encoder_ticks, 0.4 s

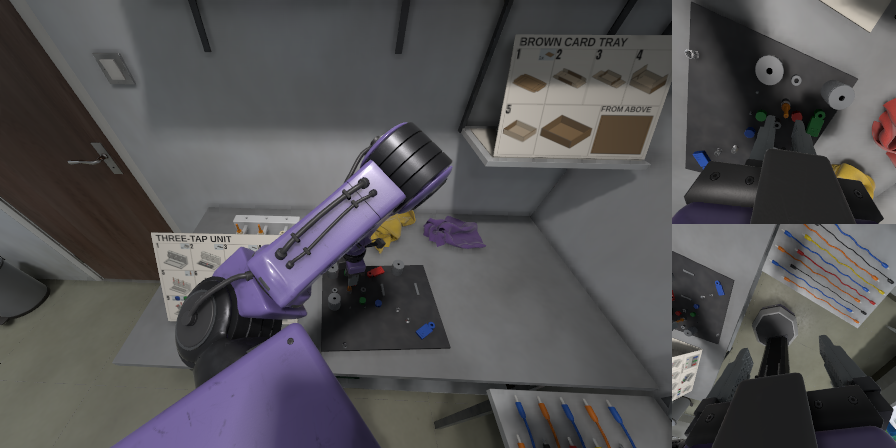R joints 168 33 40 112 -3 -99 76, 392 -161 492, 0 0 -100, 0 -100 0, 94. L joints 122 -6 -25 116 77 -30 87, 393 376 108, 0 0 -100, 41 91 0, 26. Torso joints 824. Base. Head 53 45. Camera 99 66 782, 42 56 -71, 80 -60 0
3958,2426,2505,3323,2012,926,2907,94,3439,1975,1758,3366,2922,1702,3042,26,824,0,0,2048,2653,2563

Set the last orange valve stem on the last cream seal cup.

3958,2425,2505,3322,2013,926,2908,94,3428,1990,1759,3358,2925,1710,3024,26,824,0,0,2048,2653,2564
